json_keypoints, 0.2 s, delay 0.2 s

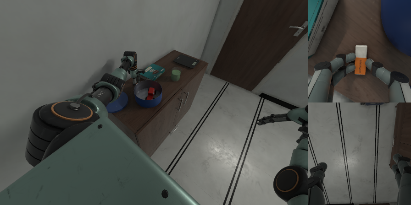R 656 -237 153, 0 0 -100, 0 100 0, 126, tips 0 -75 146, 12 74 147, -12 74 147. L 555 613 18, 7 -1 -100, -82 -57 -5, 18, tips 0 20 145, 12 -15 146, -12 -15 147. Camera 112 50 638, 48 41 -78, 65 -76 0
{"right": {"points": [656.0, -237.0, 272.8, 655.8, -310.1, 152.8, 655.8, -164.0, 152.7], "thumb": [0.0, -74.9, 145.6], "index": [11.5, 73.6, 146.7], "middle": [-11.5, 73.6, 146.7]}, "left": {"points": [547.0, 614.9, 137.3, 539.9, 602.8, 16.6, 570.8, 624.2, 18.5], "thumb": [0.0, 19.5, 145.0], "index": [11.5, -15.3, 146.4], "middle": [-11.5, -15.1, 146.6]}}

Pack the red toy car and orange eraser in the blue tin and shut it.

{"right": {"points": [656.5, -236.5, 272.4, 656.3, -309.6, 152.4, 656.3, -163.5, 152.4]}, "left": {"points": [545.2, 612.7, 180.4, 544.1, 604.7, 60.2, 563.1, 617.7, 61.3], "thumb": [0.0, 11.1, 142.5], "index": [11.5, -8.9, 144.4], "middle": [-11.5, -9.0, 144.2]}}
